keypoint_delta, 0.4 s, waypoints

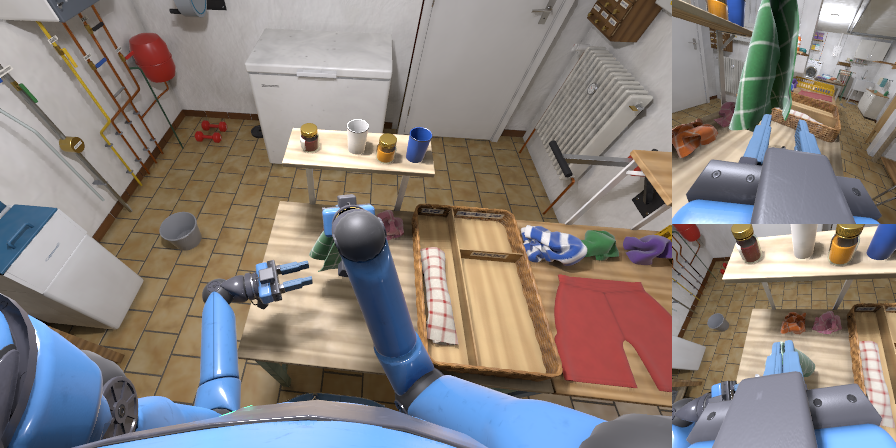R 15 511 403, -9 67 74, 99 0 13, 5. L -79 698 344, 96 1 26, 26 0 -96, 36. Base. Head 6 54. Camera 918, 0 81 58, 100 0 0

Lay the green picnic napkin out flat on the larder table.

R500500500505500500496500499 L542501515501498495503499496 B500500500
